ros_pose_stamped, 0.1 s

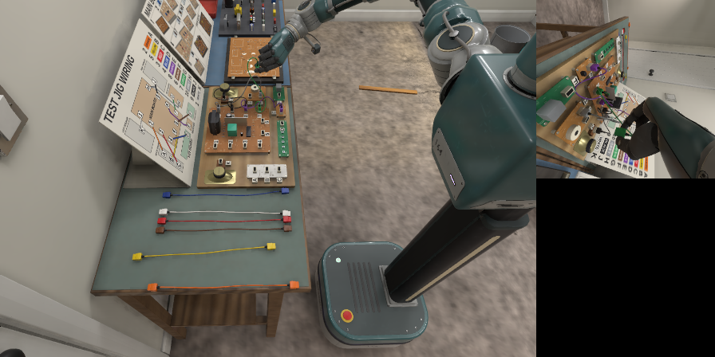R 456 -513 910, 83 -2 -56, 8 99 8, 4, tips 16 33 124, 17 58 125, 7 45 63, -10 43 56, -22 42 51. Base. Camera 455 369 1550, -3 -57 -82, -100 3 1
pose: {position: {x: 0.4559, y: -0.5131, z: 0.9097}, orientation: {x: 0.053, y: 0.881, z: 0.014, w: 0.470}}
gripper: {position: 0.0037}
thumb: {thumb_x: 0.0163, thumb_y: 0.0328, thumb_z: 0.1239}
index: {index_x: 0.0169, index_y: 0.0582, index_z: 0.1247}
middle: {middle_x: 0.0065, middle_y: 0.0447, middle_z: 0.0631}
ring: {ring_x: -0.0098, ring_y: 0.0429, ring_z: 0.0557}
little: {little_x: -0.0218, little_y: 0.0418, little_z: 0.0510}
base: {forward: 0.0000, left: 0.0000, turn_left: 0.000}

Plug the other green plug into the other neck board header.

pose: {position: {x: 0.4677, y: -0.5139, z: 0.8897}, orientation: {x: 0.054, y: 0.880, z: 0.012, w: 0.471}}
gripper: {position: 0.0000}
thumb: {thumb_x: 0.0183, thumb_y: 0.0487, thumb_z: 0.1188}
index: {index_x: 0.0188, index_y: 0.0436, index_z: 0.1188}
middle: {middle_x: 0.0065, middle_y: 0.0448, middle_z: 0.0630}
ring: {ring_x: -0.0099, ring_y: 0.0431, ring_z: 0.0553}
little: {little_x: -0.0212, little_y: 0.0414, little_z: 0.0513}
base: {forward: 0.0000, left: 0.0002, turn_left: 0.000}
